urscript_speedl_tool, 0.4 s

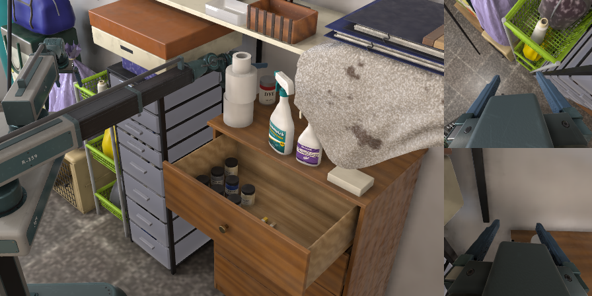R 135 909 1833, 77 26 58, 62 -7 -79, 80. L -632 1063 1931, -1 91 42, 100 0 2, 80. Camera 1279, 0 58 81, 100 0 0

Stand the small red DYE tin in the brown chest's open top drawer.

speedl(in_tool([-0.010, 0.088, 0.063, -0.43, -0.10, 0.26]), a=5) # right
rq_move(0) # right
speedl(in_tool([0.000, 0.000, 0.000, 0.00, 0.00, 0.00]), a=5) # left
rq_move(0) # left
